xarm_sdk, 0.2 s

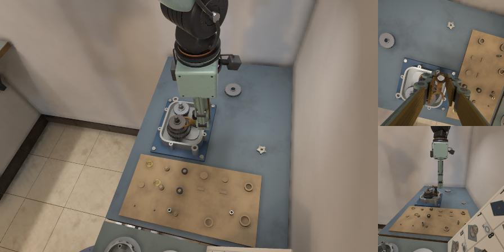R 587 -408 153, 0 0 -100, -99 -12 0, 26. Camera 213 -510 733, 50 20 -84, 23 -97 -10
arm.set_servo_cartesian([587.5, -408.3, 152.8, 179.9, -0.2, -82.9])
arm.set_gripper_position(125)

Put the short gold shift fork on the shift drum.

arm.set_servo_cartesian([601.4, -397.3, 150.8, 180.2, 0.2, -90.9])
arm.set_gripper_position(72)
